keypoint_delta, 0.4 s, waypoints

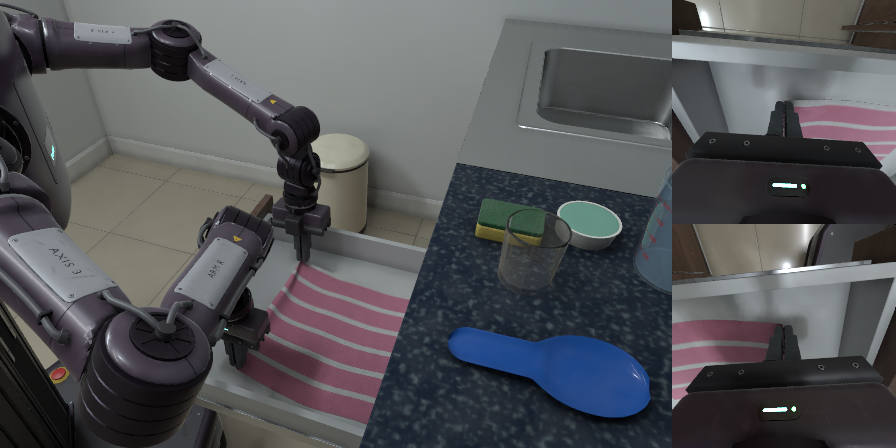R -176 726 531, -4 100 -1, -94 -3 35, 2. L -77 728 795, -1 99 -11, 93 -3 -35, 2. Camera 1348, -1 63 78, 100 1 0

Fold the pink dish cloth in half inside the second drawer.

R503440507454497503463492499 L477436502500502512508501508
